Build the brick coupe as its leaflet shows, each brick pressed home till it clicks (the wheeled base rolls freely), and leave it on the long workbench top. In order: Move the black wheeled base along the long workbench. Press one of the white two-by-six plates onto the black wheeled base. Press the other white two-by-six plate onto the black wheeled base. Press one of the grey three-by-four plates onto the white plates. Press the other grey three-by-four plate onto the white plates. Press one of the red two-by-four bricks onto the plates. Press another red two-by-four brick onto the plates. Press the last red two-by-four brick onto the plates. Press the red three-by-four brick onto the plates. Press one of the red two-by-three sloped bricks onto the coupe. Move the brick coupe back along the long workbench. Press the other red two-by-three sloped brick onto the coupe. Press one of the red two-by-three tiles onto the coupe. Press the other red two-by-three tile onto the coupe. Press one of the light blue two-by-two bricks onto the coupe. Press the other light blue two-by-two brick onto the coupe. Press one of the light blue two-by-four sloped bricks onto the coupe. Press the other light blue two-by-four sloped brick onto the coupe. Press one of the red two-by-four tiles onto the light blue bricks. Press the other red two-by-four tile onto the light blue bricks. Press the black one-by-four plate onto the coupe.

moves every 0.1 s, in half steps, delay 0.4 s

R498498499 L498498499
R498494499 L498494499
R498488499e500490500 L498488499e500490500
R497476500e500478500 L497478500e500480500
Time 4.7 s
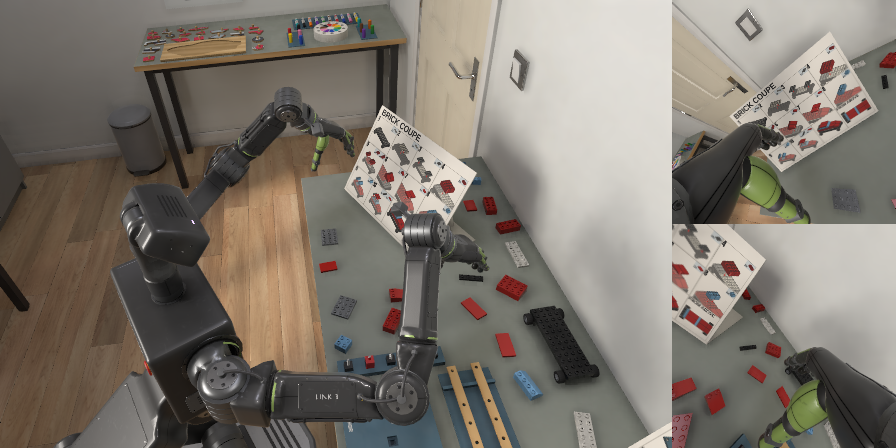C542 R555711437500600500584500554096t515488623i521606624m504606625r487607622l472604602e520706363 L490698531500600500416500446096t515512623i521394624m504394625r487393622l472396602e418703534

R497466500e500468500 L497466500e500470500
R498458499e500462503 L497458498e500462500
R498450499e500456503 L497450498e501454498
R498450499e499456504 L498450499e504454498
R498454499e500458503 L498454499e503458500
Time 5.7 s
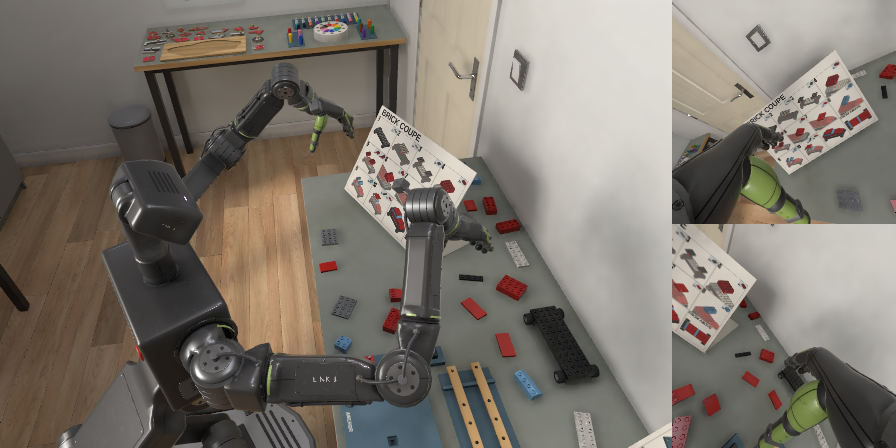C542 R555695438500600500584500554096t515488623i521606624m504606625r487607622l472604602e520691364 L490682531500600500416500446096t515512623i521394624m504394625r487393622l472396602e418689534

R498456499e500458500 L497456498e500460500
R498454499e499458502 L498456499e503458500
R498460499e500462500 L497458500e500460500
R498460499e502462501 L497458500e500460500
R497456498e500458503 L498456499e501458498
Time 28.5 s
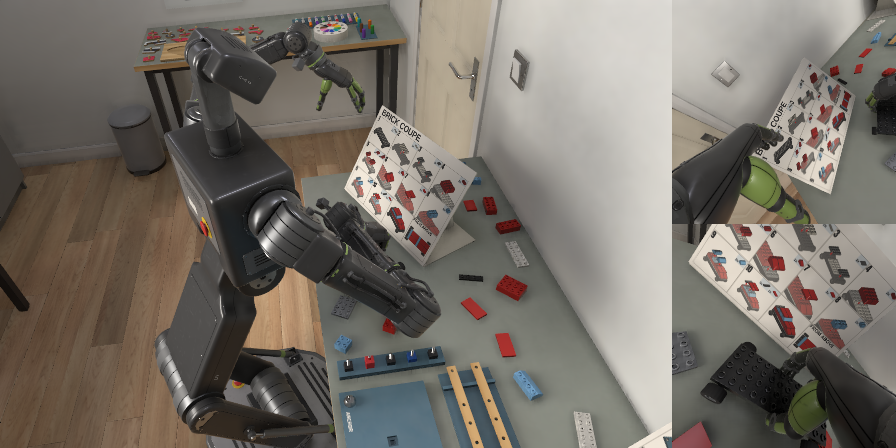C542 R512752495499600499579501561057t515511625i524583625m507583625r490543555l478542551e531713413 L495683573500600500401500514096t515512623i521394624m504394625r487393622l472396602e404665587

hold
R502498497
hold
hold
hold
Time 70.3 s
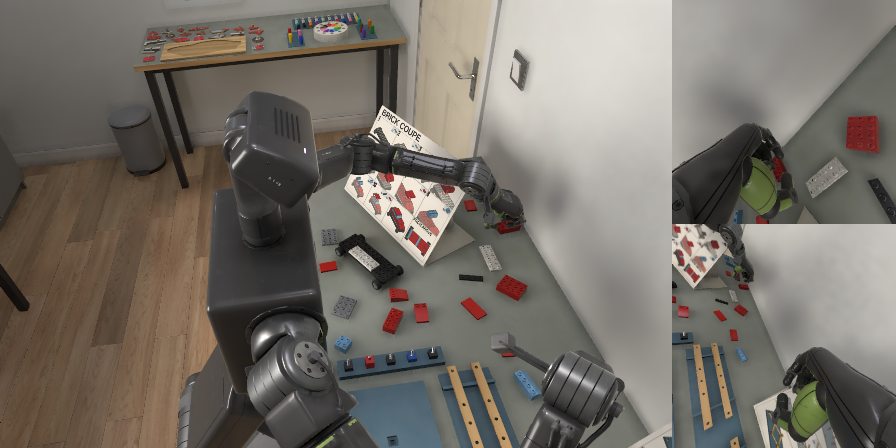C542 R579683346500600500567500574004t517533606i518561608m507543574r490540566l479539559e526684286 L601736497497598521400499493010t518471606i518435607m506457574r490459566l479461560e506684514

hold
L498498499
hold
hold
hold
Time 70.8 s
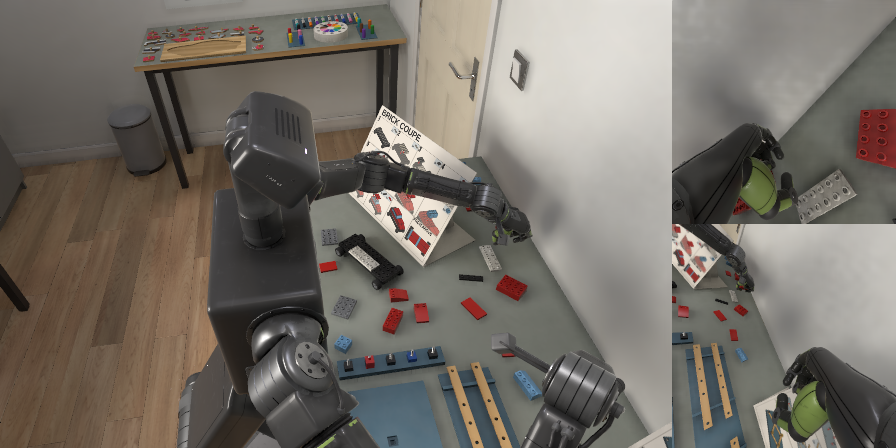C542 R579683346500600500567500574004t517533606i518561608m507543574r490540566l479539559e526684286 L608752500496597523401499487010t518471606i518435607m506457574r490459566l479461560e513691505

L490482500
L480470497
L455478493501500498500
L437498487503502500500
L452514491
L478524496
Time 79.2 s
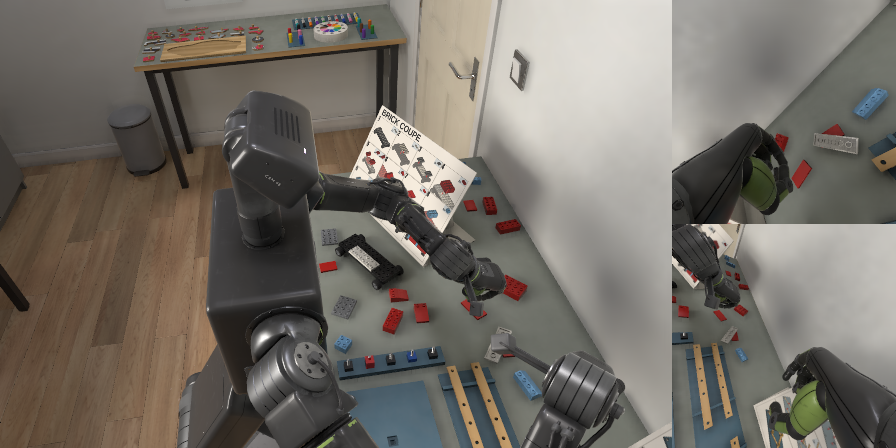C542 R579683346500600500567499574031t518517621i515583625m507543574r490540566l479539559e526684286 L573731435494597523403499477000t517459606i519449607m507455563r490457556l478458551e522698488

R497496500 L498494503
R497484500503498502500 L497478508498504499500t502488493i502511493m500500501r500501501l501500501
R498474499508498506500 L494460515498508499500t503480487i504517487m500500502
R500476500515496514500 L487448533496516499500t504477482i505520483m500500501l500500501
R502482501521492521500 L483440552491524498500t504476482i505521483r500499499
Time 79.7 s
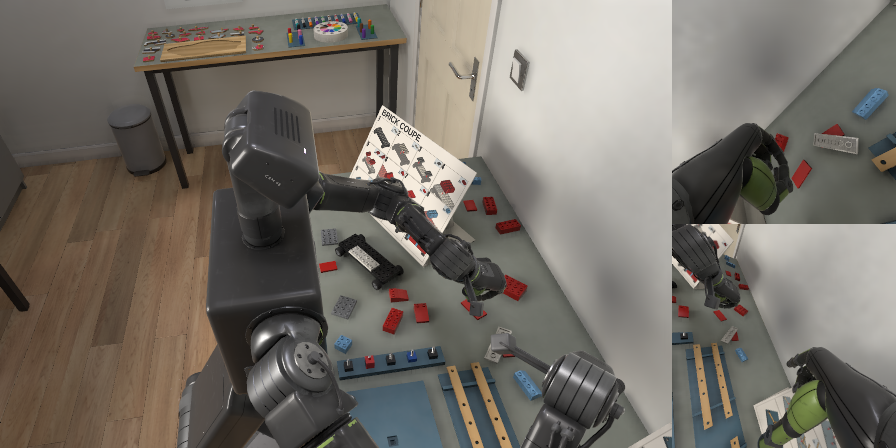C542 R579683346500600500567499574071t515488623i515605624m507543574r490540566l479539559e526684286 L573731435494597523403499477000t517459606i519449607m507455563r490457556l478458551e522698488

R502484501523492523500 L481436561490530500500i505521482m500500499l500500499
R500484500521492521500 L480432563490532500500
R500488500518494519500 L481430561490532500500t504480485i504518486
R500492500513496512500e503496502 L483430562490532500500l500500501e439450574
R498496499506498505500e500494497 L483430562489532502500r500501501
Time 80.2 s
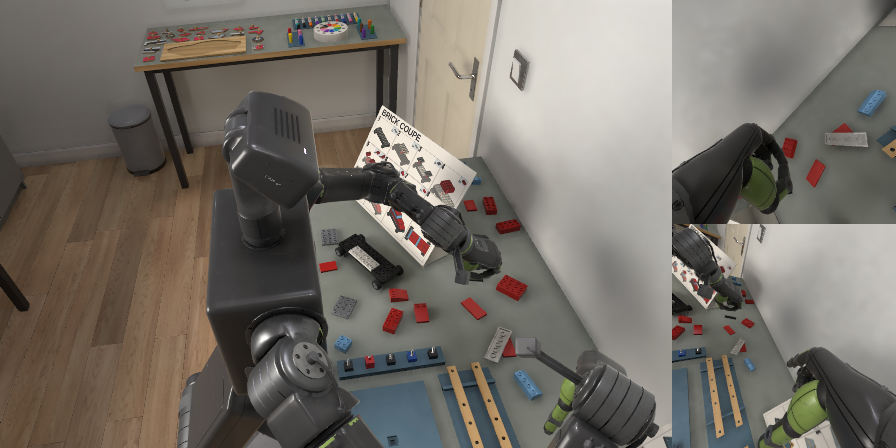C542 R580678346487598513564498577071t515488623i515605624m507543574r490540566l479539559e528683288 L570718443498598519400500491000t517458606i519449608m507455564r490457557l478459552e518693498

R497498498502498501500e501496498 L483430562490532503500i504519485
R497498500 L483430565490532503500l501500500
L484432564490532503500
L483436562490530503500
L482448557492528504500
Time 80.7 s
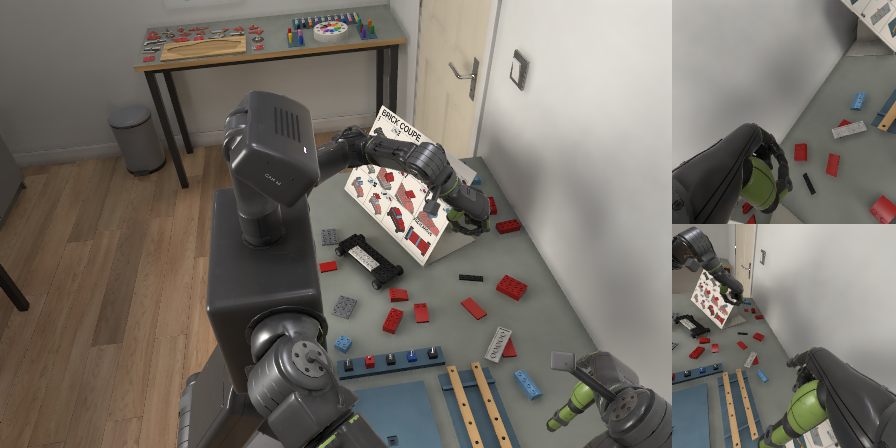C542 R580676346475594525561495579071t515488623i515605624m507543574r490540566l479539559e529683289 L566699460502599510403500522000t517458606i519449608m507455563r490457557l478458552e502681518

L486470545494522505500
L491490531495516504500
L495498516
L496498505500502500500
L497498500
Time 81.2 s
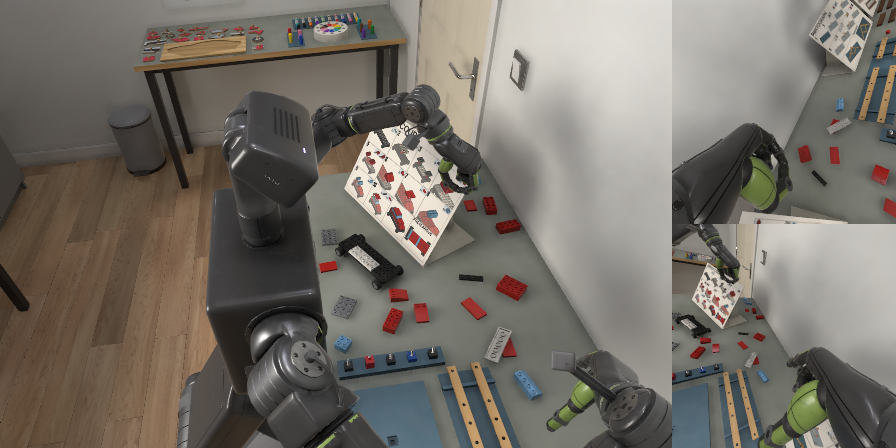C542 R580676346475594524561496579071t515488623i515605624m507543574r490540566l479539559e529683289 L562683476501600501413501548000t517458606i519449608m507455563r490458557l479458552e488671527

hold
hold
B505504500
B513512500
B523522499
R506500512499500502500 B532530499
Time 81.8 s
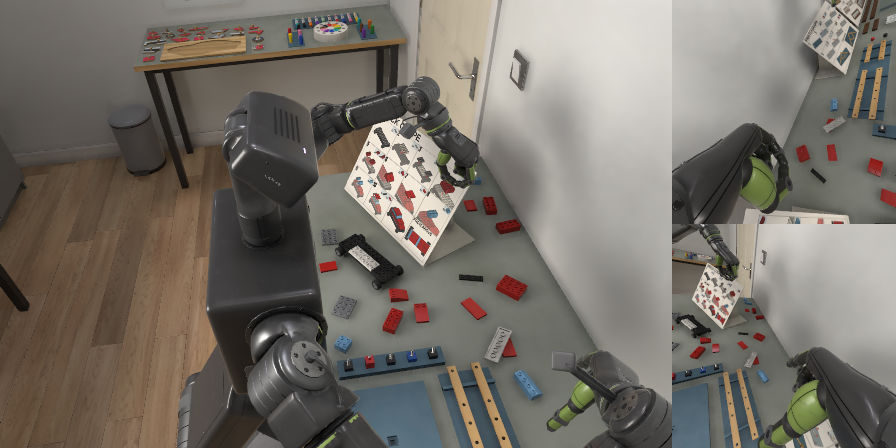C542 R580676346475594524561496579071t515488623i515605624m507543574r490540566l479539559e529683289 L561683479500600500415500553000t517458606i519449608m507455563r490458557l479458552e485670528

B539536499
B543540499
B544542499
B543540499
B539537499
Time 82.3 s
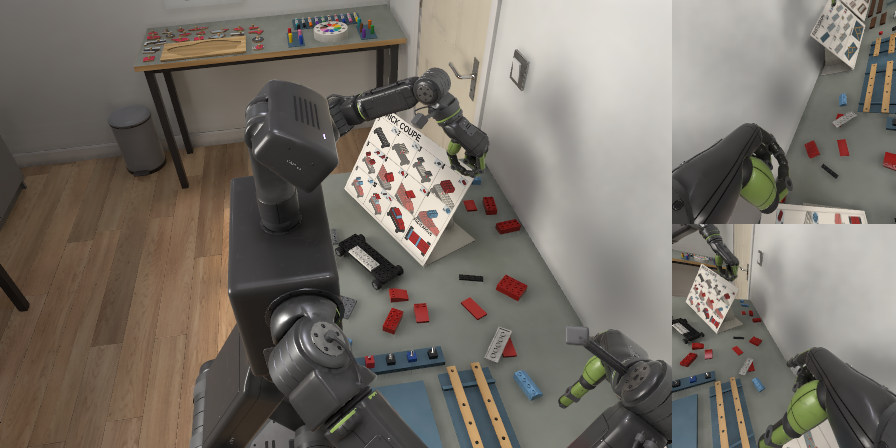C542 R589676358475594525561495579071t515488623i515605624m507543574r490540566l479539559e538683299 L571683491501600500415500553000t517458606i519449608m507455563r490458557l479458552e493670538

B534532499
B526524499
B517516500
B507507500
hold
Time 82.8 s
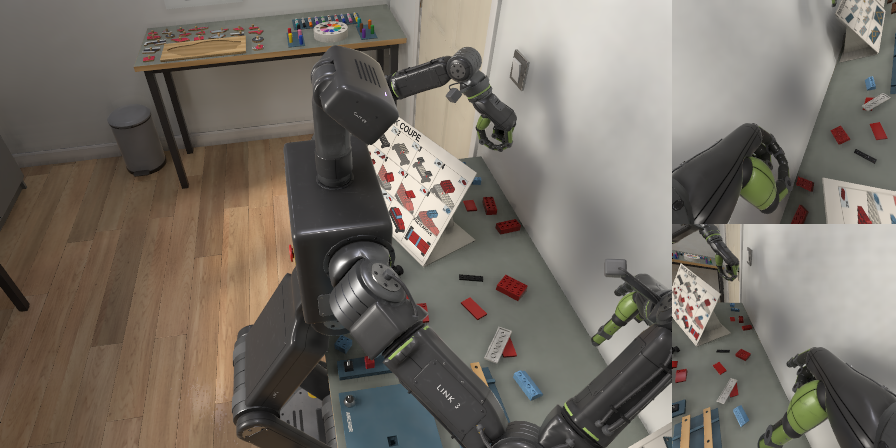C542 R609676383475594524561496579071t515488623i515605624m507543574r490540566l479539559e557683323 L592683516500600499416500554000t517458606i519449608m507455563r490458557l479458552e514670563

hold
hold
hold
hold
hold
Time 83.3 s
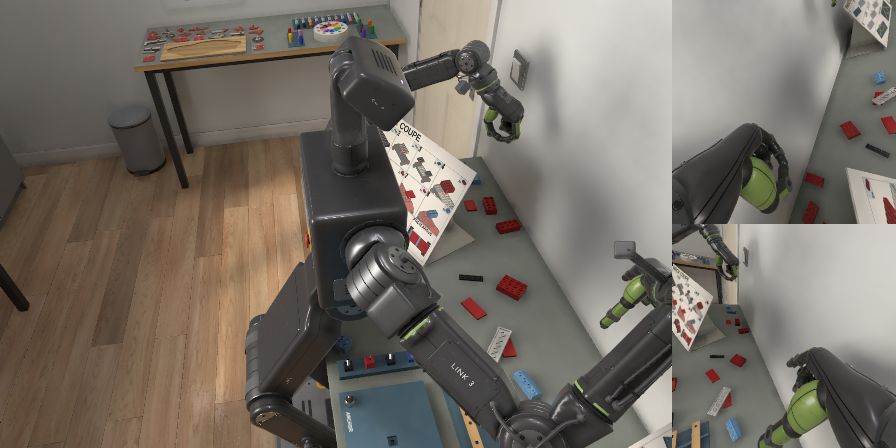C542 R614676388475594525561496579071t515488623i515605624m507543574r490540566l479539559e563683331 L596683521500600500416500554000t517458606i519449608m507455563r490458557l479458552e521670571

hold
hold
hold
hold
hold
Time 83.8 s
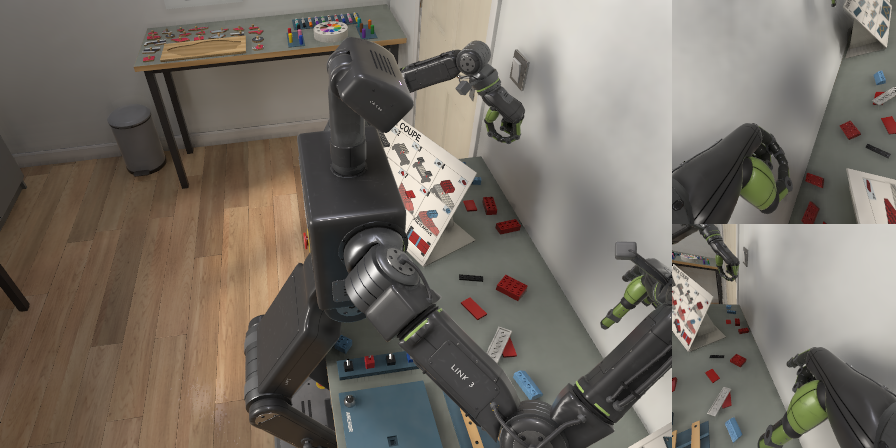C542 R615676389475594524561496579071t515488623i515605624m507543574r490540566l479539559e564683332 L597683522500600500416500554000t517458606i519449608m507455563r490458557l479458552e521671571

R489510514502500501500
R478524526505498504500
R469546534507498508500
R465566539508496509500
R465580543508496509500
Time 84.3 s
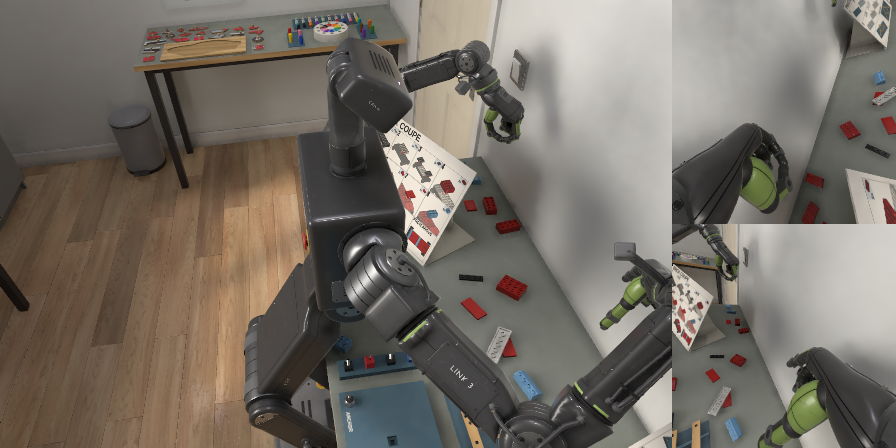C542 R614676389475594525561496579071t515488623i515605624m507543574r490540566l479539559e564683332 L597683522500600500416500554000t517458606i519449608m507455563r490458557l479458552e521670571

R466584545508496509500
R464586541508496509500
R463586539508498509500
R460588540508498509500
R460588540508496509500
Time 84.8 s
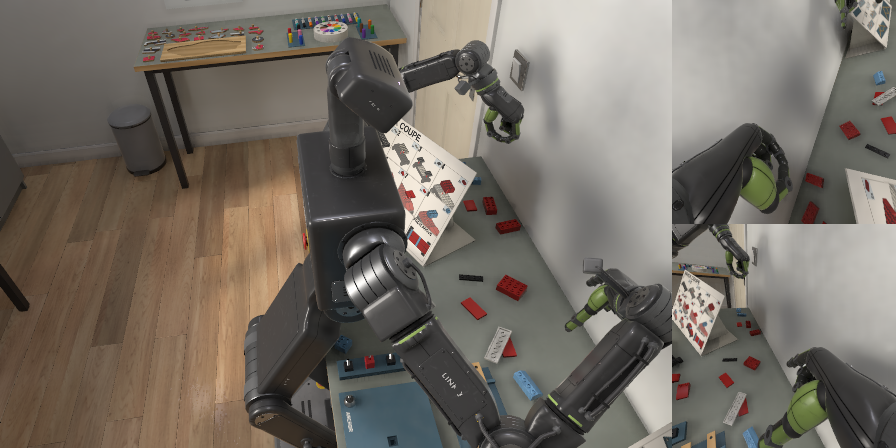C542 R606693400467590530559495580071t515488623i515605624m507543574r490540566l479539559e557693332 L597683522500600500416500554000t517458606i519449608m507455563r490458557l479458552e521670571

R463588539508496509500
R467588537508496509500
R470590540508496509500
R471590541508498509500
R473586535508498509500
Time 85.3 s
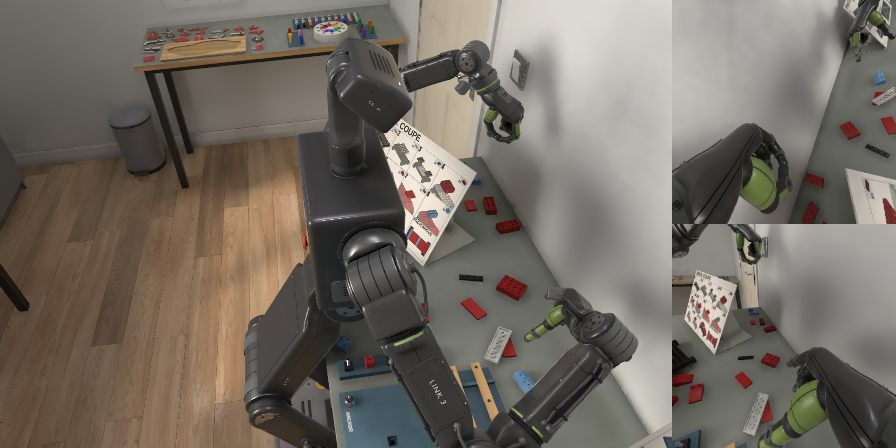C542 R595718411458584536557494582071t515488623i515605624m507543574r490540566l479539559e546706334 L597683522500600500416500554000t517458606i519449608m507455563r490458557l479458552e521670571

R476580525507496508500
R485564514
R492544504502500501500
R497522500
R498506499
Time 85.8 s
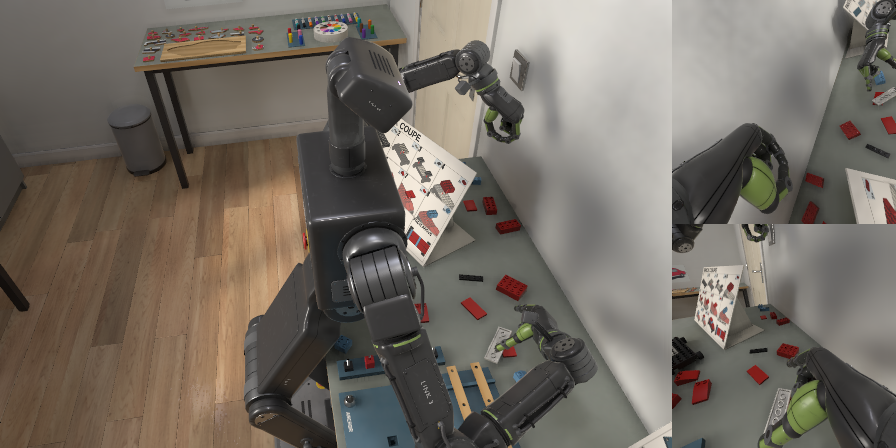C542 R587742422450576540555492583071t515488623i515605624m507543574r490540566l479539559e538717341 L597683522500600500416500554000t517458606i519449608m507455563r490458557l479458552e521670571

hold
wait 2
R500518497
R501536498501500498500
R501538498
R501530498
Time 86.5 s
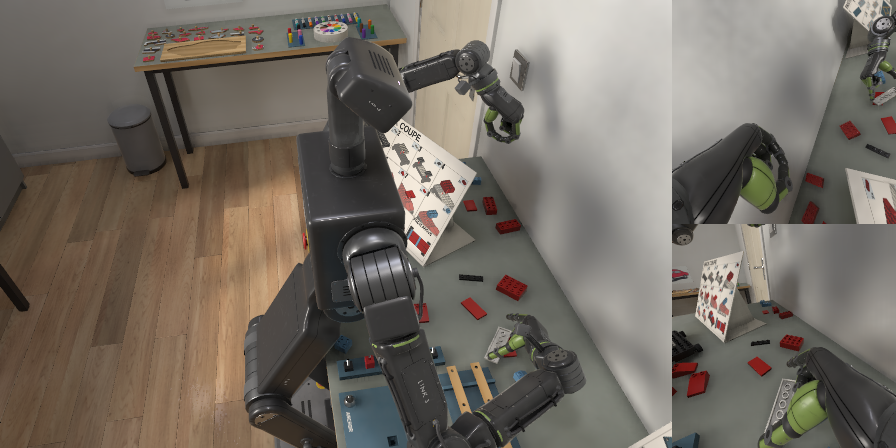C542 R586751423448575541555492583071t515488623i515605624m507543574r490540566l479539559e535721344 L597683522500600500416500554000t517458606i519449608m507455563r490458557l479458552e521670571

R498518499
hold
hold
hold
Rt499510501i500496501
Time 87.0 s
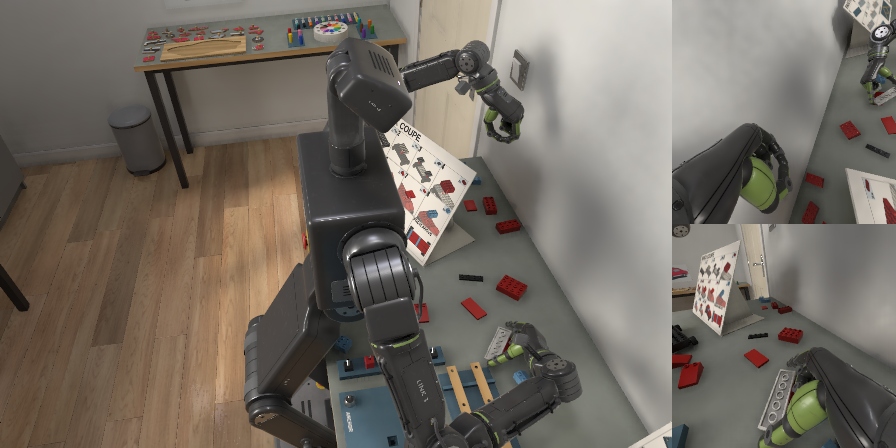C542 R586759423449575542554491583071t515488623i515605624m507543574r490540566l479539559e534722346 L597683522500600500416500554000t517458606i519449608m507455563r490458557l479458552e521670571

hold
Rt499510501i500495501
Rt499503501i499496501
Rt500508502i500488503m500500499r500500499
Rt500516502i500481503m500500497r500500497l501500497
Rt500521502i501478503
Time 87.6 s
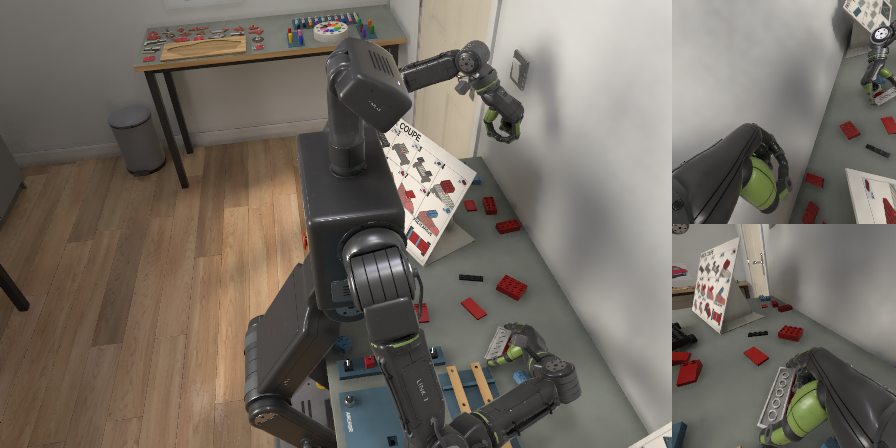C542 R586759423449575541554492584063t516494624i515603624m507543574r490540566l479539559e534722346 L597683522500600500416500554000t517458606i519449608m507455563r490458557l479458552e521670571

Rm500500497r500500497
Rm500500497r500500497l501500497
Rm500500497r500500497
Rm500500497r500500497l500501498
Rm500500497r500500497l500501498
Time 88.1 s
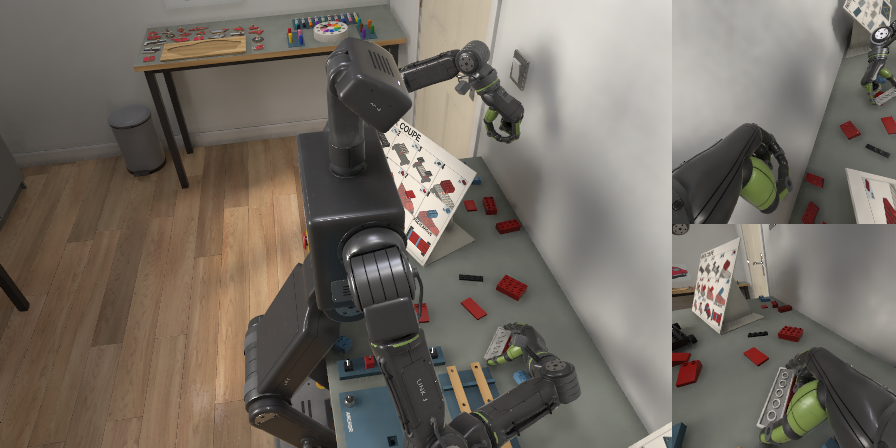C542 R586759423449575541554491583062t516495624i515600625m507543571r490540563l479539557e534722346 L597683522500600500416500554000t517458606i519449608m507455563r490458557l479458552e521671571

hold
Rm500500497r500501498l500501498
hold
hold
Rm500501498r499501499l500501499
hold
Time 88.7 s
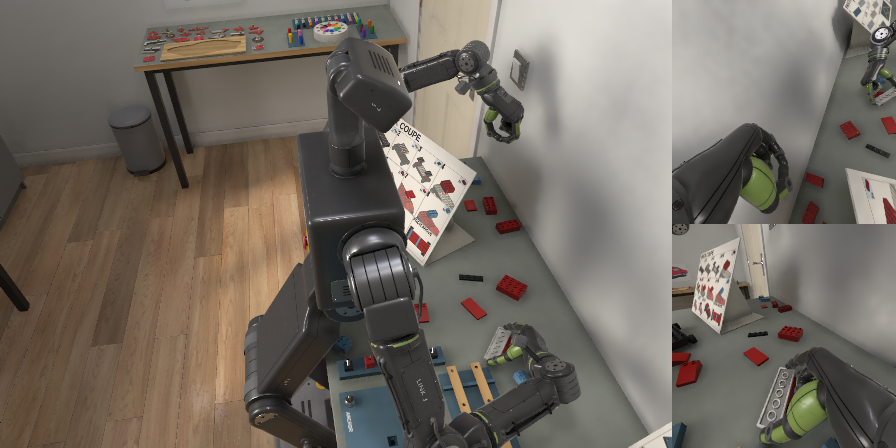C542 R586759423449575541554491583062t516495624i516600625m507544566r491540558l479540553e534722346 L597683522500600500416500554000t517458606i519449608m507455563r490458557l479458552e521671571

hold
Rm500501500r500502499
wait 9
Rt501521502i500481503
hold
R498496499
R500482500498500499500
R504466501495500494500
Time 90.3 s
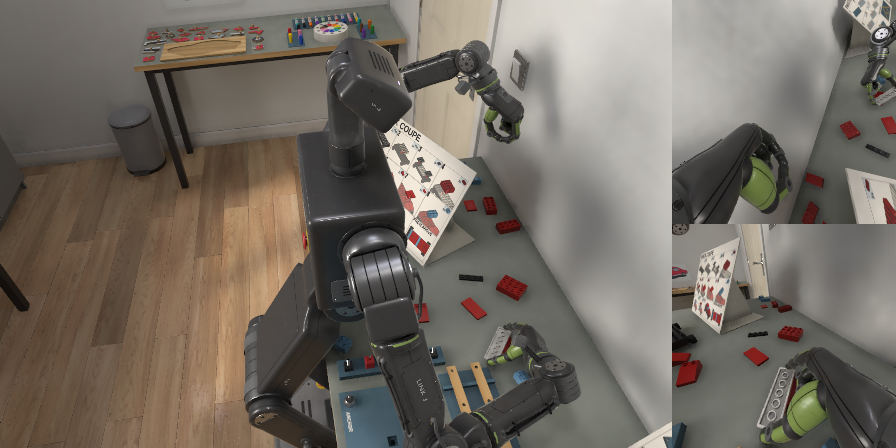C542 R586759423449575541554491583063t516495624i516600625m507545563r490543556l478542551e534722346 L597683522500600500416500554000t517458606i519449608m507455563r490458557l479458552e521670571

R509464502488502483500
R512472504481504476500
R514478505479504471500
R515482506479502471500
R515488506479502471500
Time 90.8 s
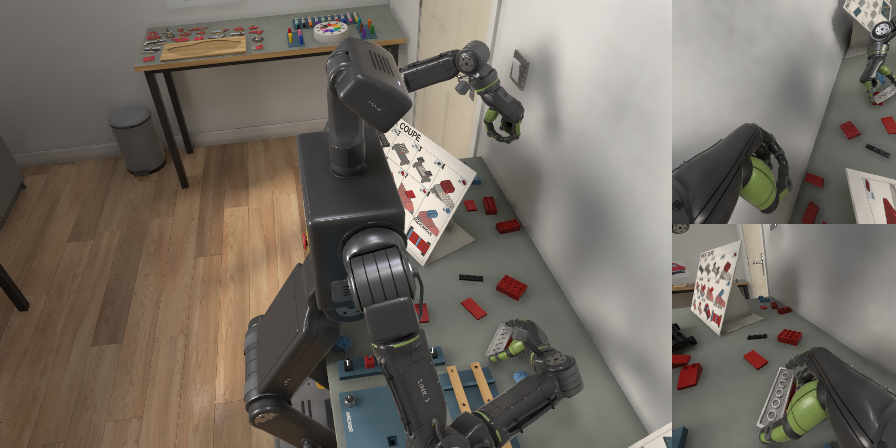C542 R587755423452579539554492584063t516495624i515600625m507545563r490543556l478542551e535721345 L597683522500600500416500554000t517458606i519449608m507455563r490458557l479458552e521671571

R515492506477504470500
R512492507477504470500
R512492507477504470500
R514496505477502470500
R514498505479502471500
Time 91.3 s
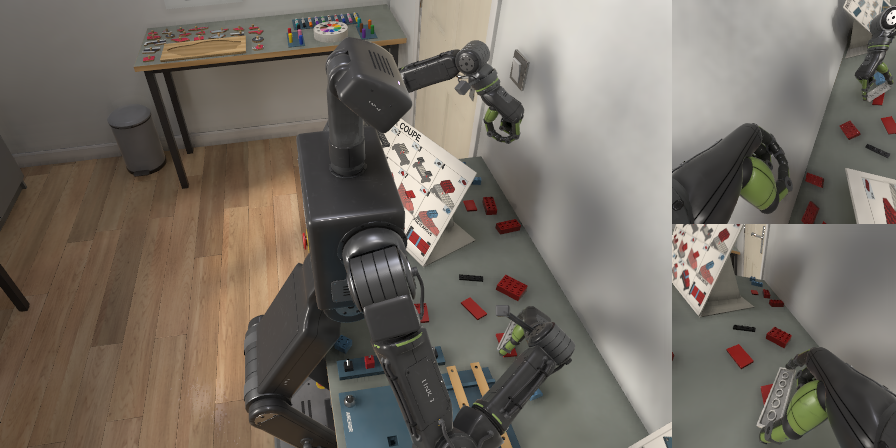C542 R593751424476595522555494583062t516495624i515600625m507545563r490543556l478542551e537719343 L597683522500600500416500554000t517458606i519449608m507455563r490458557l479458552e521670571

R514498505479504471500
R514498505476504472500
R514500505476504472500
R516500505477502470500
R516502505477502470500
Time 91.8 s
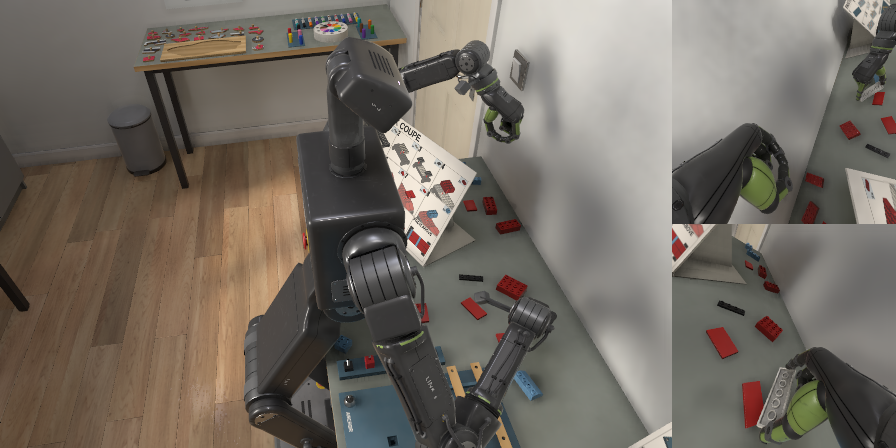C542 R598751425504600502556497582062t516495624i515600625m507545563r490543556l478542551e539720345 L597683522500600500416500554000t517458606i519449608m507455563r490458557l479458552e521670571

R514504505477504470500
R514508505477504470500
R515510504477502470500
R516514505476502472500
R515518506479504474500
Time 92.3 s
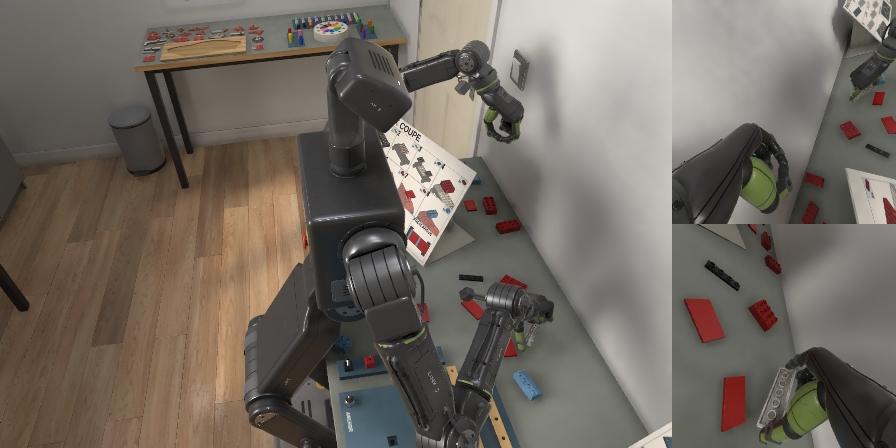C542 R604751426530593480558499581062t516495624i515600625m507545563r490543556l478542551e540723351 L597683522500600500416500554000t517458606i519449608m507455563r490458557l479458552e521670571

R509524502488502483500
R501526498496500492500
R500518497
Rt499520502i500480503
hold
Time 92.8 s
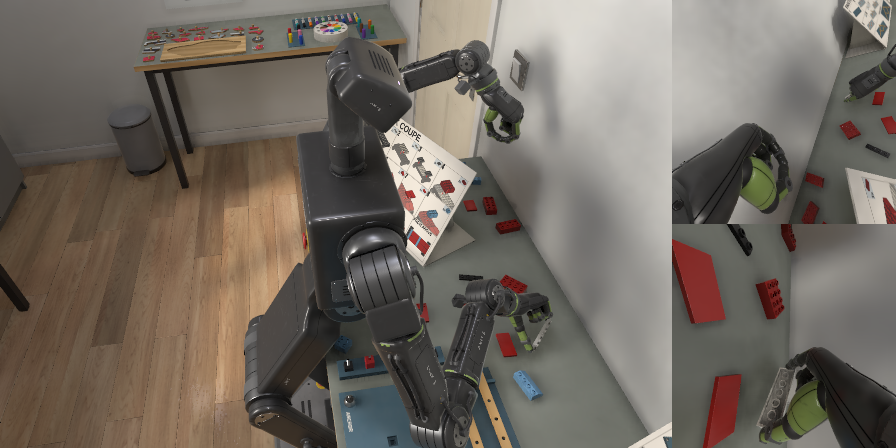C542 R609755428551577461561500579062t516495624i515600625m507545563r490543556l478542551e538728359 L597683522500600500416500554000t517458606i519449608m507455563r490458557l479458552e521670571

R498498499
hold
hold
R497502498
R497504498
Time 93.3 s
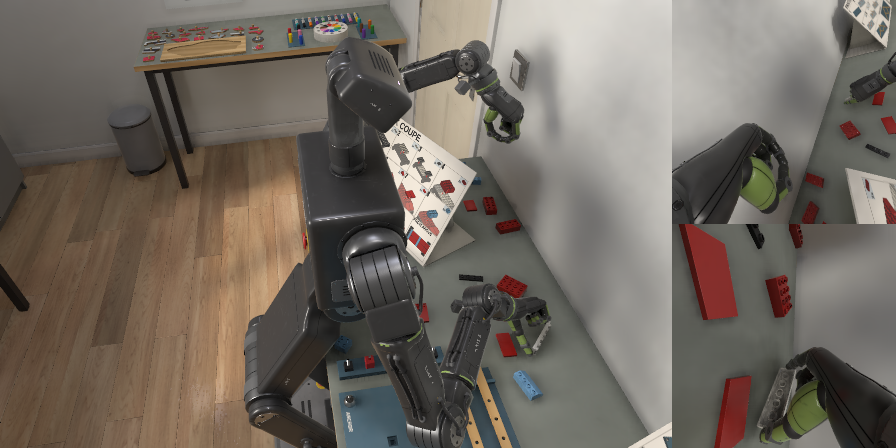C542 R609758428552575460561500579062t515495624i515600625m507545563r490543556l478542551e536728359 L597683522500600500416500554000t517458606i519449608m507455563r490458557l479458552e521671571

R500504497
R500502497
R498498499
hold
hold
hold
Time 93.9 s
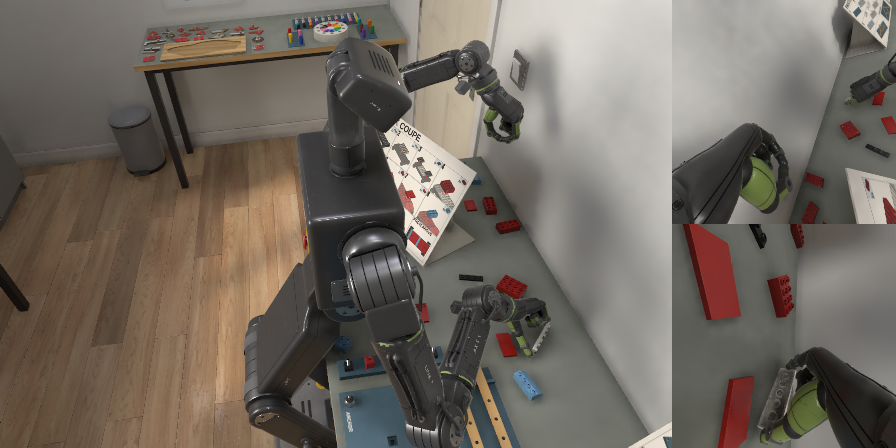C542 R609759428552575460561500579063t515495624i514600625m507545563r490543556l478542551e536729359 L597683522500600500416500554000t517458606i519449608m507455563r490458557l479458552e521671571

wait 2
Rt501520502i501481503
Rt501509501i501491502
Rt500499500i500501500
Rt500498500i500502499
Rt500496500i500503499
Rt500495499i500504499m500499503r500498502l500499502
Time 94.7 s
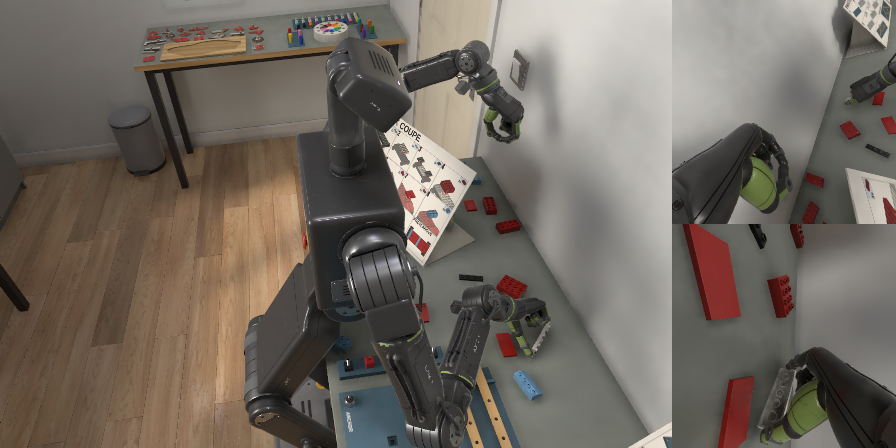C542 R609759428552576460561500579062t515495624i515600625m507545563r490543556l478542551e536729360 L597683522500600500416500554000t517458606i519449608m507455563r490458557l479458552e521671571

Rt500496499i500506498m500498507r500499504l500499503
Ri500503499m500498507r500497505l501497504
Rm500500506r500499506l501499505
Rm500500505
Rr500501503l500500503
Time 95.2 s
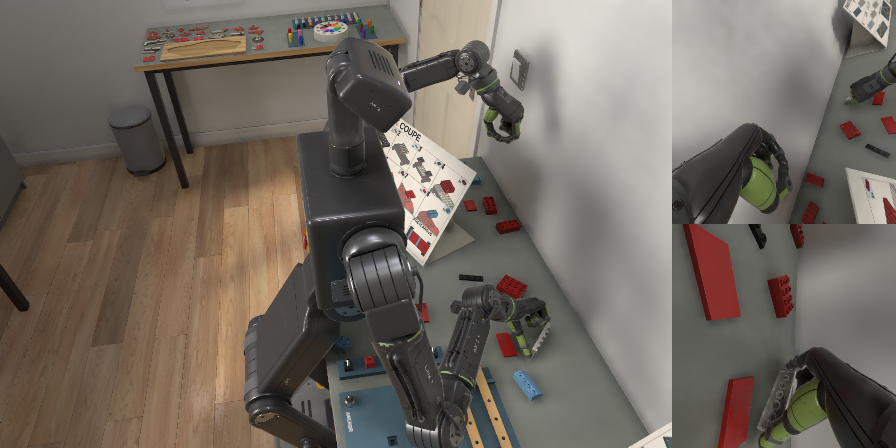C542 R609759428552576460561500579069t515490624i515602625m507545563r490542556l478541551e536729360 L597683522500600500416500554000t517458606i519449608m507455563r490458557l479458552e521671571

R498488499r500500502
R498474499r500500502l500500502
R500466497504500505500
R502466497509500512500
R502474497514500521500
